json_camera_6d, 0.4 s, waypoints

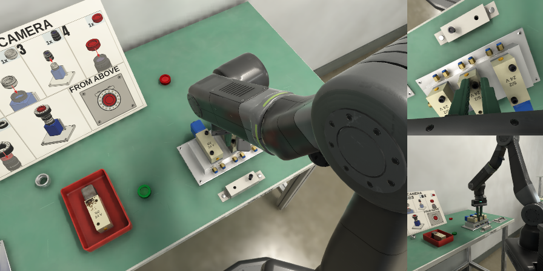R 70 10 775, 1 48 88, -99 13 -6, 16. Base. Camera 1594, -1 -47 -88
{"arm": {"position": [0.070, 0.010, 0.775], "rotation": [0.142, 0.868, -0.475, -0.990, 0.132, -0.056], "gripper": 0.016}, "base": [0.000, 0.000, 0.000]}

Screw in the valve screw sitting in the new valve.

{"arm": {"position": [0.069, 0.010, 0.775], "rotation": [0.314, 0.835, -0.451, -0.949, 0.282, -0.139], "gripper": 0.000}, "base": [0.000, 0.000, 0.000]}
